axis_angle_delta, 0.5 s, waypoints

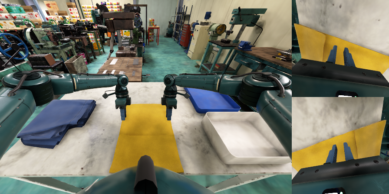R 468 -130 55, -38 0 -92, -92 1 38, 22. L 470 126 54, -38 0 -92, 92 0 -38, 22. Base. Head 0 40. Camera 114 0 500, 77 0 -64, 0 -100 0

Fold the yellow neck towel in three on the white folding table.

right position: 10.3 0.0 -0.8; rotation: 0.01 -1.00 0.03 13.3; gripper: 2.5
left position: 10.1 0.0 -0.7; rotation: 0.01 -1.00 -0.01 13.8; gripper: 2.9
base: 0.0 0.0 0.0
head: 0.1 0.0
